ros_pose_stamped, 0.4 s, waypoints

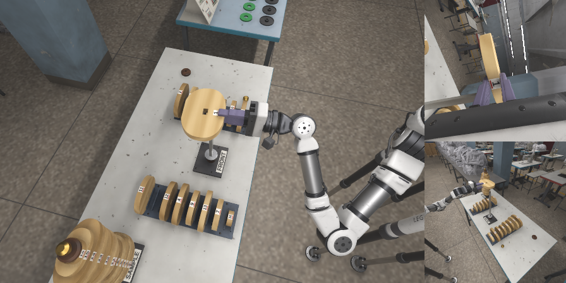R 797 74 454, 100 10 -2, 2 0 100, 21. Base. Camera 725 485 1057, 12 -47 -88, -97 -25 1
pose: {position: {x: 0.7967, y: 0.0742, z: 0.4538}, orientation: {x: 0.480, y: 0.528, z: 0.519, w: 0.470}}
gripper: {position: 0.0206}
base: {forward: 0.0000, left: 0.0000, turn_left: 0.000}

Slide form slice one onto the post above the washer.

pose: {position: {x: 0.7960, y: 0.0163, z: 0.4392}, orientation: {x: 0.498, y: 0.498, z: 0.502, w: 0.501}}
gripper: {position: 0.0000}
base: {forward: 0.0001, left: 0.0000, turn_left: 0.000}
